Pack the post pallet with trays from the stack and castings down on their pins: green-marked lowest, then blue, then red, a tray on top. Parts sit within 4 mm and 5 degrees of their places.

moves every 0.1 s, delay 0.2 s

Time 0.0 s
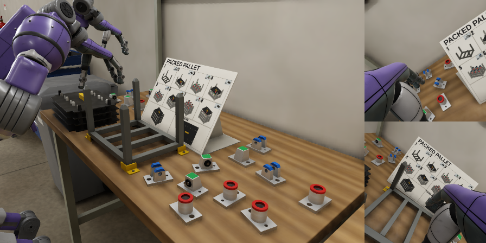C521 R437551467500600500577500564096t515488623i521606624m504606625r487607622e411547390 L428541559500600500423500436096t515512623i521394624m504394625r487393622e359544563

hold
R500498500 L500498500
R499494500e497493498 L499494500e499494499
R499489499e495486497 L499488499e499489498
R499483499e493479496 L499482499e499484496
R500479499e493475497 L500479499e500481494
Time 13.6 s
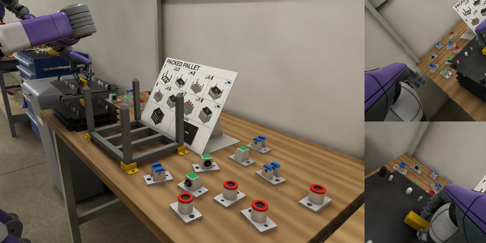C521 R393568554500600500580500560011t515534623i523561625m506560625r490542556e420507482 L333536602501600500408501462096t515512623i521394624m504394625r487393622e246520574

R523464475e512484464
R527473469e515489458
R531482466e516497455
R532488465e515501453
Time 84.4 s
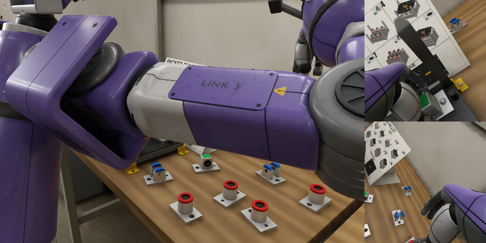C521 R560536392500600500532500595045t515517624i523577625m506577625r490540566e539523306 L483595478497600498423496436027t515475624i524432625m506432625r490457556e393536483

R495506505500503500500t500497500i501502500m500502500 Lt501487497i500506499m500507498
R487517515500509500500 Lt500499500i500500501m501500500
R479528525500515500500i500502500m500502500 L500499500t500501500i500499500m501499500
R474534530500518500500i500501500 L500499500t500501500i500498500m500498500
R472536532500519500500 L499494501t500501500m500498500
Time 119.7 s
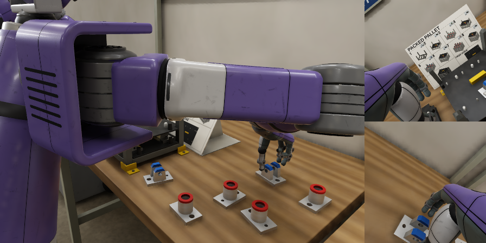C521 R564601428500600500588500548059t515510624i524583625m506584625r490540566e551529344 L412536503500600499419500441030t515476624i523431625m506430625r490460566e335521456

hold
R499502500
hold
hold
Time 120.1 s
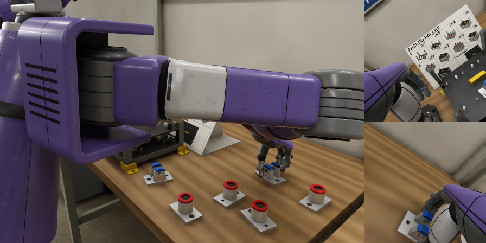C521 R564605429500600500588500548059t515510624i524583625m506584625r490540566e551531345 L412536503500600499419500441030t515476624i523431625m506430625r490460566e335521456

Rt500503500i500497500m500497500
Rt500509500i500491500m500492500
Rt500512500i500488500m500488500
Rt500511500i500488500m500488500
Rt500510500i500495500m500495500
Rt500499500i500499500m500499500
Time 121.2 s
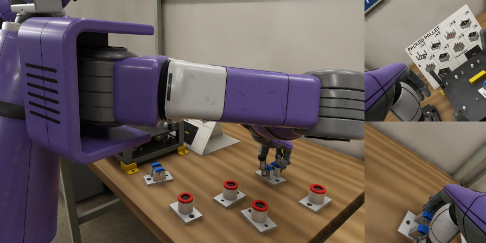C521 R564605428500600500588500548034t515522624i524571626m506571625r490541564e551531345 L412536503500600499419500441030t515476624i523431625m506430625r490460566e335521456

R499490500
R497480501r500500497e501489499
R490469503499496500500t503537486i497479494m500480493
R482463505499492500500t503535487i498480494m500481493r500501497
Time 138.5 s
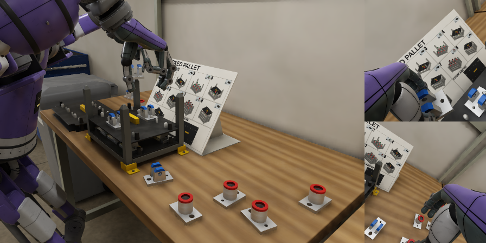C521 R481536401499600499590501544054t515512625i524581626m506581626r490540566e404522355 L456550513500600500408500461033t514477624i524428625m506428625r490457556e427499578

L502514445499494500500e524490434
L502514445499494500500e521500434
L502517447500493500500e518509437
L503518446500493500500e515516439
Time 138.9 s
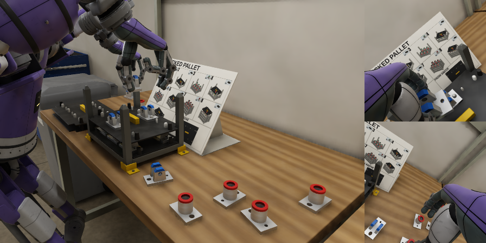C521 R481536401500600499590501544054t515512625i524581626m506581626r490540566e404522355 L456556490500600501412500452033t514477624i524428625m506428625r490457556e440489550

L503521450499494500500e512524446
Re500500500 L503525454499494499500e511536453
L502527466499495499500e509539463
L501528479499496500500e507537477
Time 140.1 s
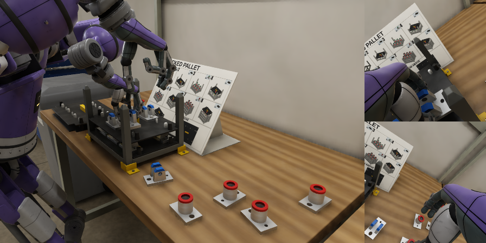C521 R481536401499600499590501544054t515512625i524581626m506581626r490540566e404522355 L458575458500600500421500438033t514477624i524428625m506428625r490457556e450511514

L500513500t505463485e502517499
L500512500500500499500e501514499
L500511500e501515500
L500506500e501510500
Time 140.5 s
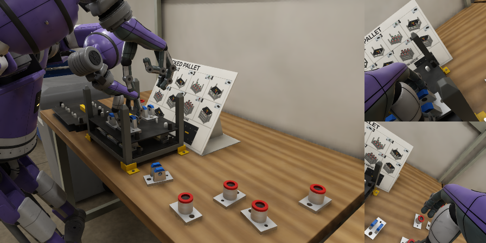C521 R481536401500600499590501544054t515512625i524581626m506581626r490540566e404522355 L458581458501600500422501438034t515477624i524428625m506428625r490457556e450516514

hold
hold
hold
Lt503471490i498516496m500514495
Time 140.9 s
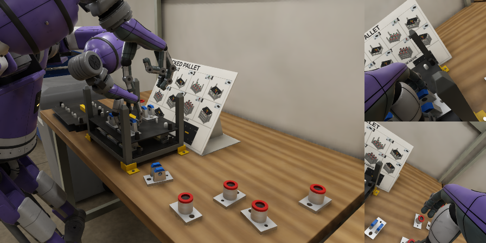C521 R481536401499600499590501544054t515512625i524581626m506581626r490540566e404522355 L458583458502600500422501438033t515477624i524428625m506428625r490457556e451521514

L500500500t501490498i499506499m500505499
L500499500t500501500i500499500m500499500
L500497500t500501500i500499500
L500487501t500501500i500498500m500498500
L500475502500501500500t500501500i500498500m500498500
L502461506501505501500t500506500i500494500m500494500r500501502e498470511
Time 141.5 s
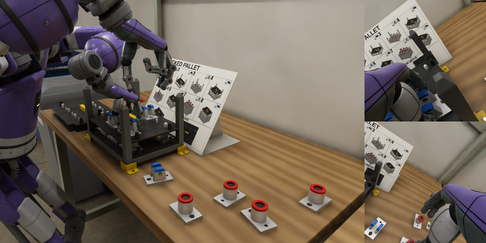C521 R481536401499600499590501544054t515512625i524581626m506581626r490540566e404522355 L458582458502600500422501438038t515479624i524426625m506426625r490457556e451520514

L503451511503510502500t500510500i500493500m500493500r500501505e493447517
L505449520503513502500t500507500i500495500m500496500r500501505e489440527
L506453530503513502500r500501505e487451538
L508461540503513502500t501500500r500501505e488468549
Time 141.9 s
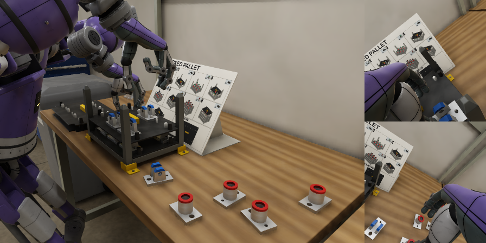C521 R481536401499600499590501544054t515512625i524581626m506581626r490540566e404522355 L459565461501600502416502446051t514486624i524420625m506420625r490458559e450508518

L510469547503513502500r500501505
L511476552504513502500t500499500
L511481554504513502500
L512485556504513501500
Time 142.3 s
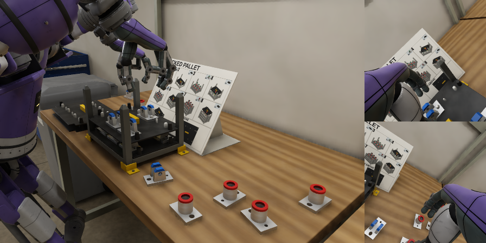C521 R481536401499600500590501544054t515512625i524581626m506581626r490540566e404522355 L462550478499600506407501462053t515488624i524419625m506420625r490459565e445493537

L512488556504513501500
L512490556504513501500e468506558
L511491556504513501500
L511492556504513501500
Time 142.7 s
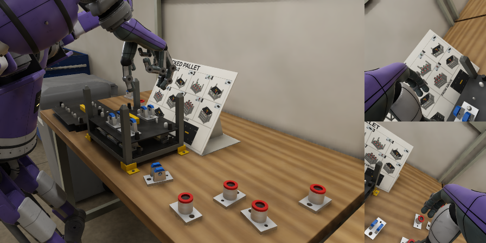C521 R481536401500600500590501544054t515512625i524581626m506581626r490540566e404522355 L467544501499599511402501481052t515487624i524419625m506420625r490459566e436494563

L511493557504513501500
L512493557504513500500
L512493556504513500500
L511494556504513500500e459516529
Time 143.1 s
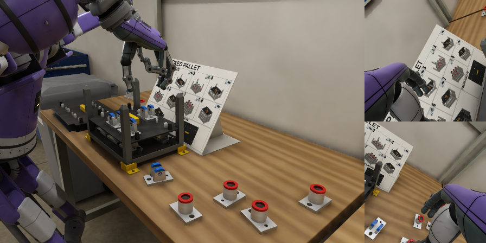C521 R481536401500600500590501544054t515512625i524581626m506581626r490540566e404522355 L472540525500599517400500500052t515487624i524419625m506420625r490459566e420499585

L511495557504514499500e461515523
L511495556504513499500e465515519
L511495557504513499500
L511496557504513499500
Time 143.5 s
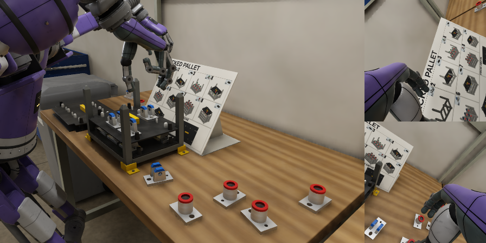C521 R481536401500600500590501544054t515512625i524581626m506581626r490540566e404522355 L477538549505598521402501519052t515487624i524419625m506420625r490459566e404507597

L511497557504513499500
L511498558504514498500
L511500557504514498500
L511504558504513498500
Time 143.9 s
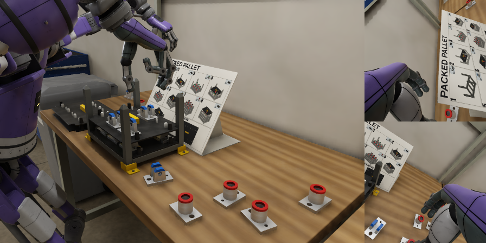C521 R481536401499600499590501544054t515512625i524581626m506581626r490540566e404522355 L481536572510596524407500536052t515487624i524419625m506420625r490459566e393513602

L511507557504513498500
L511513556504513498500e502503501
L510521553504513498500e504502500
L509530548504514497500
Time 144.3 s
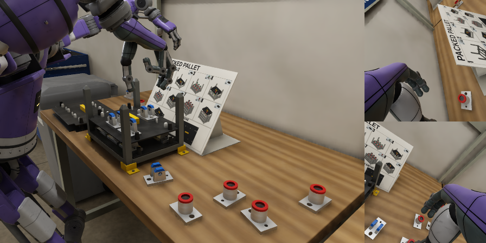C521 R481536401500600499590501544054t515512625i524581626m506581626r490540566e404522355 L486538596518595526416501554052t515487624i524419625m506420625r490459566e390516604

L508539541504514497500
L506547532504513497500
L504552524504513497500
L502556516503513497500
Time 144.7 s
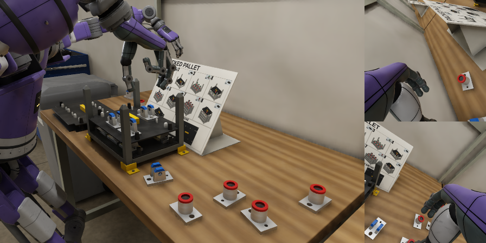C521 R481536401500600499590501544054t515512625i524581626m506581626r490540566e404522355 L490552615526593526428501569052t515487624i524419625m506420625r490459566e392518603

L501558511503513497500
L501555507503513497500
L500553505503512497500
L500544503502510498500
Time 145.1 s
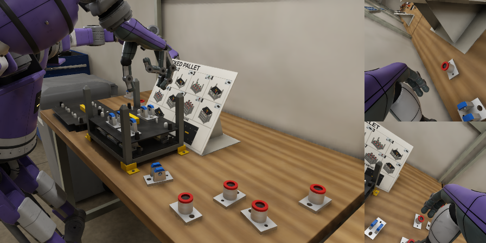C521 R481536401500600499590501544054t515512625i524581626m506581626r490540566e404522355 L491575621534591524442500581052t515487624i524419625m506420625r490459566e396526603

L499534501501508498500e511512495
L500519500
hold
hold
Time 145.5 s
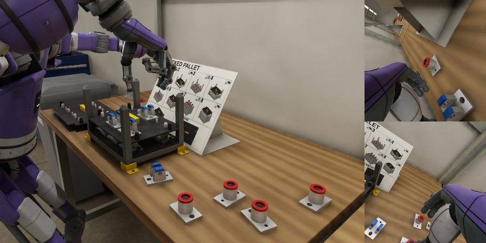C521 R481536401500600499590501544054t515512625i524581626m506581626r490540566e404522355 L491591622540589521453501588052t515487624i524419625m506420625r490459566e401534600

hold
L500511500501500501500
L500522499
L500527499
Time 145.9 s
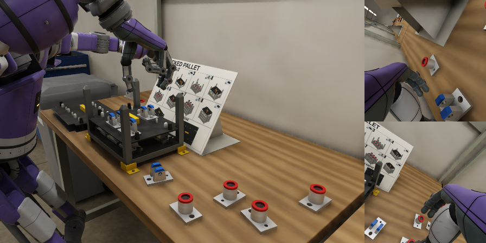C521 R481536401500600499590501544054t515512625i524581626m506581626r490540566e404522355 L492592622540589521453500588052t515487624i524419625m506420625r490459566e401534600

L500523501
L500517500
L500511500
L500505500
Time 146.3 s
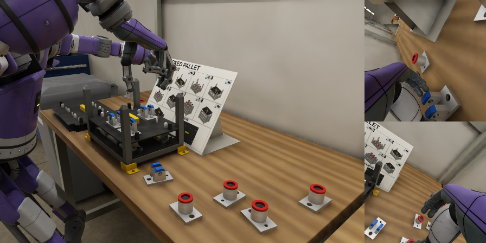C521 R481536401499600499590501544054t515512625i524581626m506581626r490540566e404522355 L492602622540589521453500588052t515487624i524419625m506420625r490459566e404539598

hold
hold
Lt500497500i500503500m500502500
Lt500491500i500508500m500508500
Lt500488500i500512500m500512500
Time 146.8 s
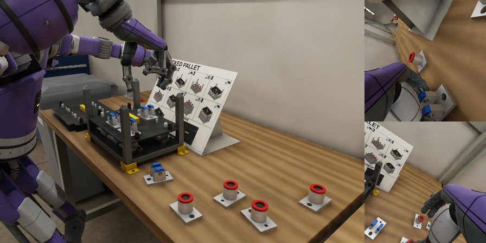C521 R481536401500600499590501544054t515512625i524581626m506581626r490540566e404522355 L492604622540589522453499588052t515487624i524419625m506420625r490459566e405540598

Lt500489500i500511500m500511500
Lt501493499i500502500m500502499r500500499
Lt502478494i499508498m500507497r500500497
Lt504463486i498515495m499514493
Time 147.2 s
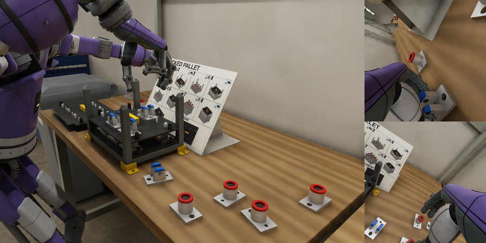C521 R481536401500600499590501544054t515512625i524581626m506581626r490540566e404522355 L492604622540589522453499588036t515480625i524429626m506429626r490459566e405540598

Lt504463486i498518495m499517493r500500497
Lt504462485i498522494m499521492r500500497
hold
L500498500r500500497
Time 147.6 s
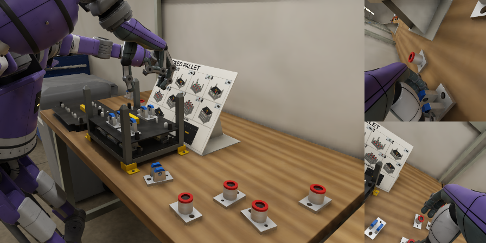C521 R481536401499600499590501544054t515512625i524581626m506581626r490540566e404522355 L492604622540589522453499588034t515476624i524427625m506428625r490459563e405540598

L500487500r500500497
L500473500500498500500
L500456498500493500500t503463485i497520494m499519493r500499497
L500447497500488500500e475472512
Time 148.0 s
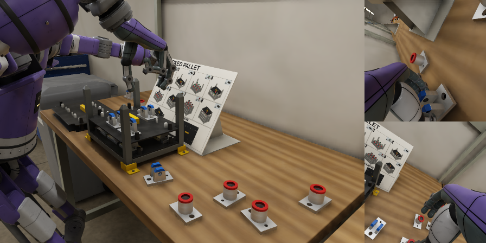C521 R481536401499600499590501544054t515512625i524581626m506581626r490540566e404522355 L492601622540589522453499588034t515477624i524428625m506428625r490459559e404539598

L500441495500484499500t503464487i498519495m499518494e473471511
L500441493500483499500t503465487r500499499
L500443489499483500500
L500443485499483500500t503466488i498518495m499518494r500499499
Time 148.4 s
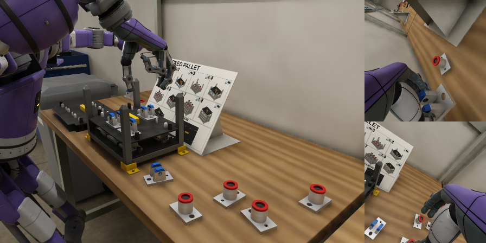C521 R481536401500600499590501544054t515512625i524581626m506581626r490540566e404522355 L492580621536589529438499578034t515477624i524428625m506428625r490458556e395529603

L500445479499484500500t503467488m499517494
L499449473500484500500t503468489i498517495
L498455465500483500500t503469489m500516494
L498460459499483500500e504485499
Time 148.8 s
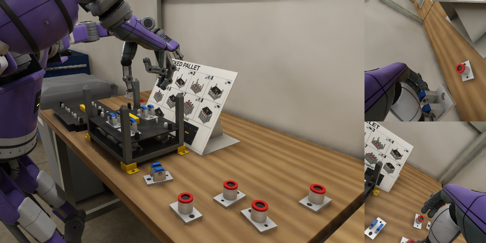C521 R481536401499600499590501544054t515512625i524581626m506581626r490540566e404522355 L491556614528589536421499562034t515477624i524428625m506428625r490457555e389522604

L498466453499483500500
L498470449500483500500
L497476447500484500500t503467488
L497478446499484500500
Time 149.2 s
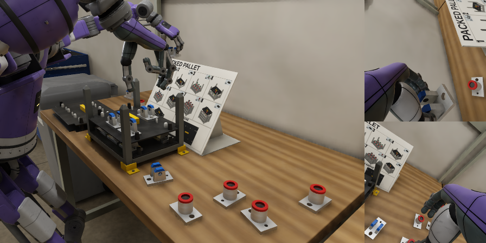C521 R481536401499600499590501544054t515512625i524581626m506581626r490540566e404522355 L490541597518589542409499541034t515477624i524428625m507428625r490457555e390517604

L497481445499483500500e532479485
L498482445500483500500e536476481
L497482443500483501500e540473475
L497482443499483501500e541473470
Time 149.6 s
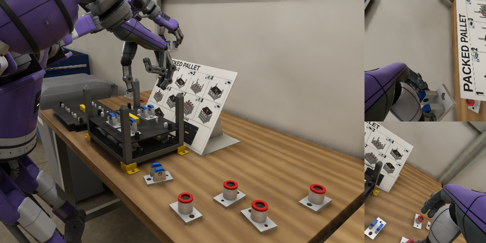C521 R481536401499600499590501544054t515512625i524581626m506581626r490540566e404522355 L488532574508589545402500518034t515477624i524428625m507428625r490457555e400510600

L497483443499483500500e541472464
L497485442500483500500e539470458
L497489443500484501500e533466453
L497495444500484501500e525462449
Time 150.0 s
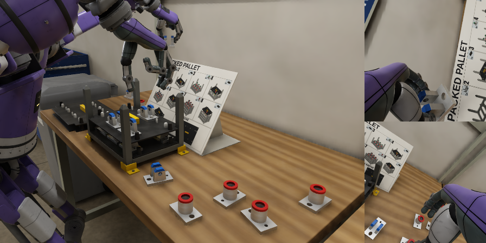C521 R481536401500600499590501544054t515512625i524581626m506581626r490540566e404522355 L486525551497589545400500494034t515477624i524428625m507428625r490457555e416499588

L497508452500484500500e518467452
L498523462500485499500e516479458
L499529478500488500500e512491472
L500527491499491500500e509499484
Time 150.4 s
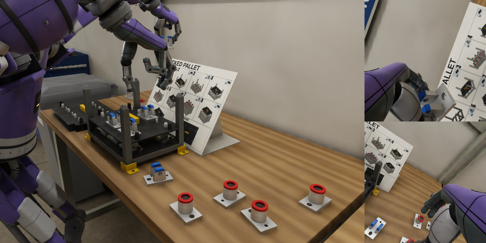C521 R481536401499600499590501544054t515512625i524581626m506581626r490540566e404522355 L485526529486589544404499471034t515477624i524428625m507428625r490457555e428485568

L500517498499495500500
L500507500
hold
hold
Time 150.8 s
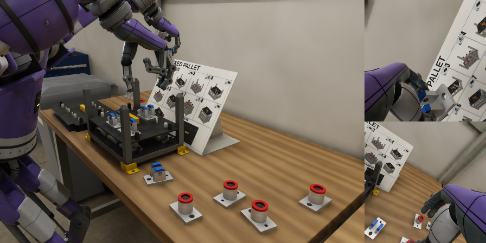C521 R481536401499600499590501544054t515512625i524581626m506581626r490540566e404522355 L485535525481589541408499460034t515477624i524428625m507428625r490457555e432483560

L500499500
B498496503
B494491509
B490483517
B486477523
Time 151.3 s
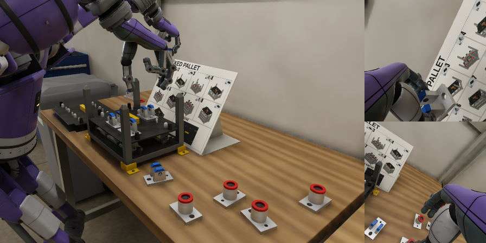C521 R481536401499600499590501544054t515512625i524581626m506581626r490540566e404522355 L484535525481589541408499460034t515477624i524428625m507428625r490457555e431483560

B482471528
B480468532
B479465535
B478463537
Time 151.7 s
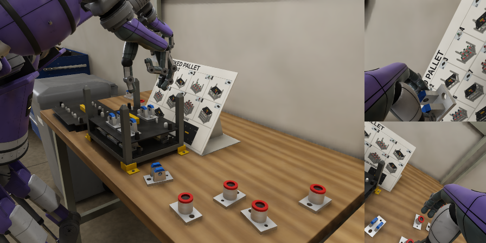C521 R481536399499600499587501549054t515512625i524581626m506581626r490540566e408522348 L477535523479589540411499455034t515477624i524428625m507428625r490457555e422483554

B478463536
B479466533
B481468531
B484473527
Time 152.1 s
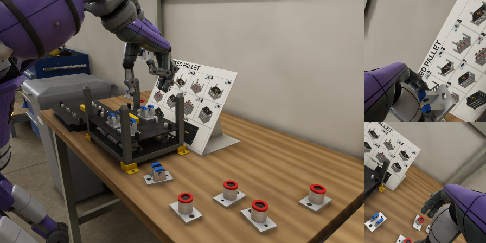C521 R482536394500600499582501558054t515512625i524581626m506581626r490540566e414522337 L466535517475589538416499446034t515477624i524428625m507428625r490457555e408483543

B487479521
B491485515
B495492508
hold
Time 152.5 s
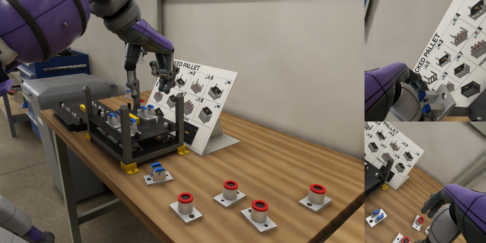C521 R484536391500600499577501564054t515512625i524581626m506581626r490540566e421522328 L457535512472589536420499439034t515477624i524428625m507428625r490457555e398483533

hold
hold
hold
hold
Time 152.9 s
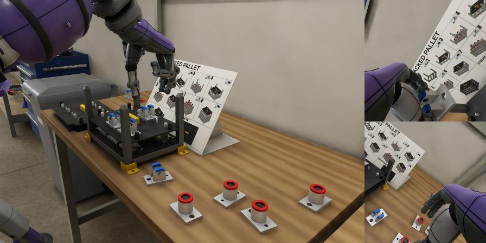C521 R484536391500600499576501565054t515512625i524581626m506581626r490540566e422522327 L456535511471589535421499438034t515477624i524428625m507428625r490457555e396483531

L500513499
L499528500
L499540501
L500544500
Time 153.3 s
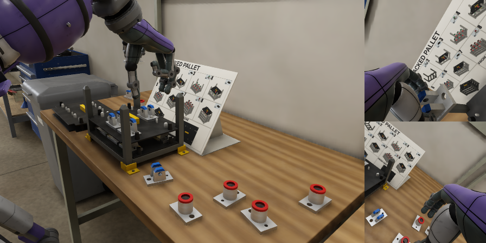C521 R484536390500600499576501565054t515512625i524581626m506581626r490540566e422522327 L456536511472589535421499438034t515477624i524428625m507428625r490457555e396484532

L499548500e511519502
L499546499500500499500
L499544500
L499541500
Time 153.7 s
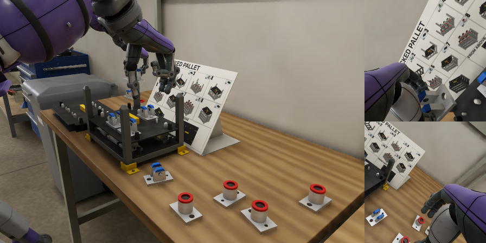C521 R484536391500600499576501565054t515512625i524581626m506581626r490540566e422522327 L456555511471589535421499438034t515477624i524428625m507428625r490457555e400492533

L500531500501500500500
L500523499
L500513499
hold
